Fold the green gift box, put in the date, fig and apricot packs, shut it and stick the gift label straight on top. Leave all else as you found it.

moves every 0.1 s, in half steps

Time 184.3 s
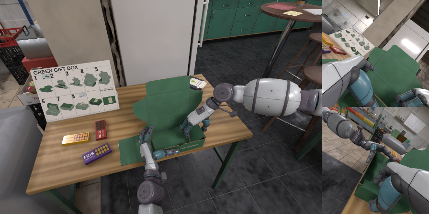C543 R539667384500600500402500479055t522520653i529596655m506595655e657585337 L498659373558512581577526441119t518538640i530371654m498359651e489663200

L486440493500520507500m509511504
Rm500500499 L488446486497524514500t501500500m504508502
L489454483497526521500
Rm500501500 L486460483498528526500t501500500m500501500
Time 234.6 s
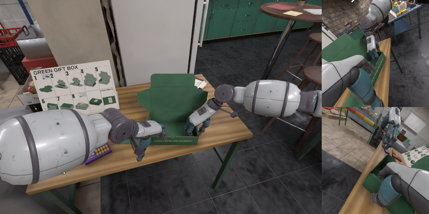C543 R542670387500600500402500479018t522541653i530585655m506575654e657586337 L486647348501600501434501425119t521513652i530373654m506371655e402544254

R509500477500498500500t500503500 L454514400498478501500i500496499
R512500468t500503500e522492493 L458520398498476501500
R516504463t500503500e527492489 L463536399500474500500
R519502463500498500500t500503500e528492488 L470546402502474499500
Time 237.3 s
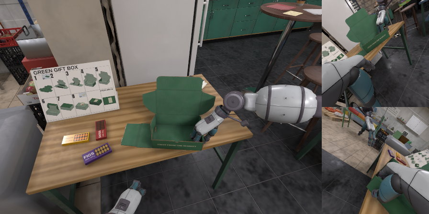C543 R548670373500600500403500477004t522552652i530581654m505573654e667584333 L472672298502600507479507403119t524534643i533367652m507356652e392563200

Li501495497m500490496
Lt500502499i501496498m500490496
Li501492496m500490495
Li501491496m500490495
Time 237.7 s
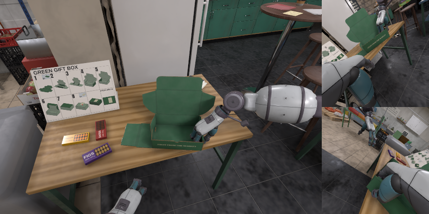C543 R548670373500600500403500477004t522552652i530581654m505573654e667584333 L472672298502600507479507403119t524538641i534360649m507342646e392563200

Li501492496m500490495
Li501493496m500490494
Li500494496m500491493
Li500493496m500492495
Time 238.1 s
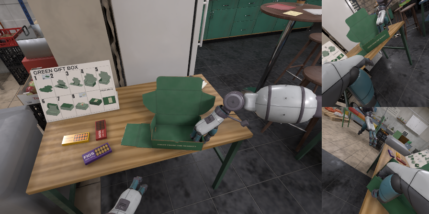C543 R548670373500600500403500477004t522552652i530581654m505573654e667584333 L472672298502600507479507403119t524537641i535350643m506329639e392563200

R500498500500498500500t502522491i499485496m501491497 Li501493495
R501498497500496500500t504532484i499478492m501488494 Li501494496m500497499
R501498497500492500500t504533483i500477492m501487494 Li501495496m500497498
R503500493500486500500t504533483 Li500494495m500496498
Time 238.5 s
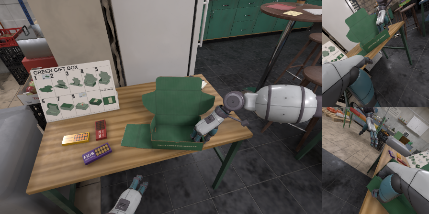C543 R548670373500600500403500474003t522553652i530580654m506573654e667584333 L473672298502600507479507403119t524537641i536342638m506323635e392563200

R504500492500482500500 Li500494495m500497498
R504500492499480498500i499478492 Li501493494m500497498
R504500492499480498500 Li501493494m500497498
R503500491500480500500 Li501494494m500497498
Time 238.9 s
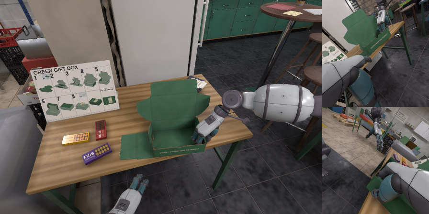C543 R549670372500600500408500461003t522553652i530579654m506573654e666585333 L472672298502600507479507403119t524537641i537333631m506318632e392563200

R503502491500480500500e488496508 Li500494494m500497498
R503502491499478498500e487496509 Li500494494m500497498
R504500492501480497500 Li501494493m500497497
R504500492499482498500 Li501495494m500497497
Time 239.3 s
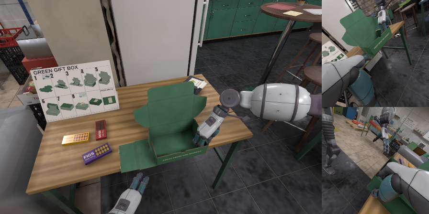C543 R550670370500600500414500449003t522553652i530579654m506573654e664585334 L473673298502600507479507403119t524537641i537326623m506314629e392563200

R504498495500484500500 Lm500497497
R502500496500488500500 Lm500498499
R501500497499492498500 Lm500498499
Lm500499499
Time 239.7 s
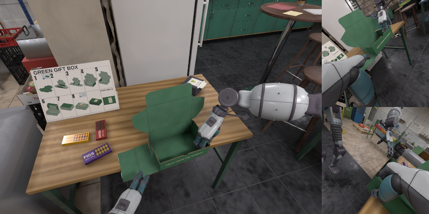C543 R550670369500600500419500441003t522553652i530579654m506573654e662586335 L473672298502600507479507403119t524537641i538323619m506311626e392563200

hold
hold
R498498504500502500500t502521492i499487496m500492497 L482486510498514501500
R496494508500506500500t500504499i500498500m500499500 L463470520497526502500
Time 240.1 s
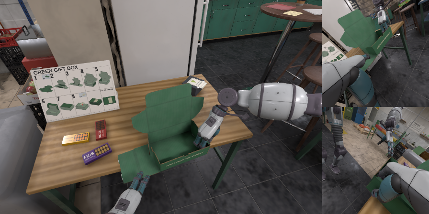C543 R550670369500600500419500441003t522553652i530579654m506573654e662586335 L472672298502600506475506403119t524537641i538323619m506310626e392562199

R493480514500512500500t500499500i500501500m500501500 L452462530498532501500e494452494
R490466517502516499500 L454466531497530499500
R491450518502520499500t500500499i500501500m500500499e514472503 L457468536497530499500
R496438519500524500500t500500499i500502500m500500499e520464501 L460468541498530501500
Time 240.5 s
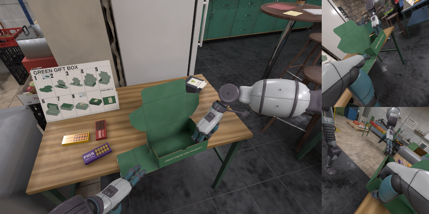C543 R548663372501600500413501450007t522550652i530580654m506576655e663583336 L462665304502600504455505411119t524537641i538323619m506310626e391554199

R503438522500524500500t500497499i500505500m500503499e525466498 L465476541497528502500
R513458523500522500500t500487500i500509500m500507499e525478495 L463484545497528502500e499484537
R520472525501518502500t500481500i500512500m500509499e524484493 L461488550497528502500e500500536
R520492523501514502500t500486501i500507500m500505500 L460494558497528499500e502514542
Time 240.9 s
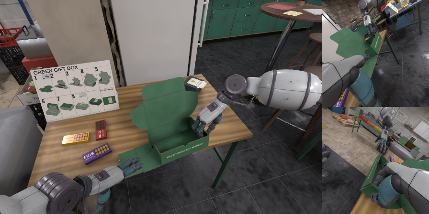C543 R550654377501600500407501464027t522538652i530590654m506583654e668577335 L455661313501600503438502422119t524537641i538323619m506310626e391550207

R510510515t500494501i500501501m500501501 L459496571497532499500e504516560
R504524507500502500500t500500501i500497501 L457500582497534502500
R501528502i500496500m500499500 L460500590498536504500
R503520501m500500501 L464512587498534504500
